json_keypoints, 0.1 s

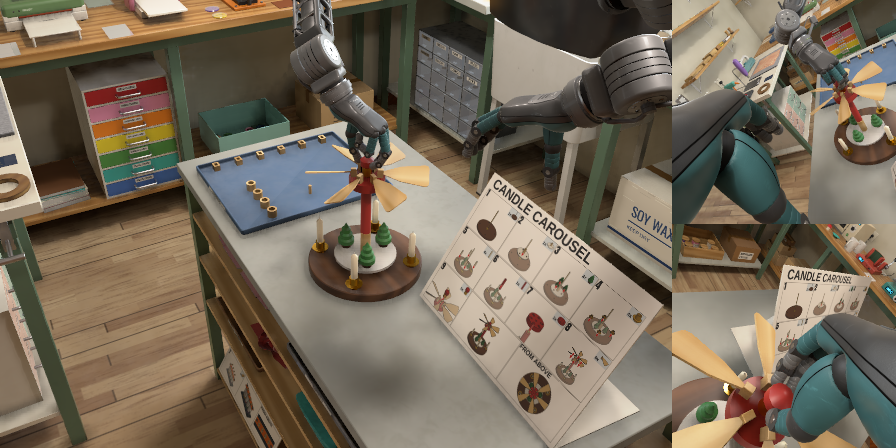R 411 -45 270, 0 -1 -100, -56 83 -1, 21, tips 15 28 124, 24 64 125, 6 64 125, -11 42 56. L 400 344 460, 7 -16 -98, -40 90 -18, 96, tips 15 12 123, 21 -106 124, 4 -106 125, -13 -107 122. Base. Camera 1013 968 956, -38 -72 -58, -88 47 -1
{"right": {"points": [411.2, -44.3, 390.4, 422.7, -62.4, 270.5, 399.5, -28.5, 270.2], "thumb": [14.7, 28.1, 123.7], "index": [24.1, 64.0, 125.2], "middle": [6.4, 64.2, 124.6], "ring": [-10.5, 42.4, 56.3]}, "left": {"points": [391.4, 363.2, 578.5, 377.2, 396.1, 450.2, 423.4, 291.7, 470.7], "thumb": [15.1, 12.0, 123.1], "index": [21.1, -105.7, 124.2], "middle": [4.0, -106.2, 125.3], "ring": [-12.5, -106.9, 121.5]}, "base": [0.0, 0.0, 0.000]}

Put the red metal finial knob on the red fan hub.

{"right": {"points": [411.0, -44.9, 392.4, 413.4, -58.2, 272.4, 408.9, -32.3, 272.3], "thumb": [17.3, 41.2, 120.3], "index": [22.7, 56.9, 123.2], "middle": [6.5, 59.2, 123.6], "ring": [-10.5, 43.4, 55.3]}, "left": {"points": [391.4, 362.9, 578.8, 377.2, 396.0, 450.5, 423.3, 291.5, 470.9]}, "base": [-0.2, 0.0, 0.000]}
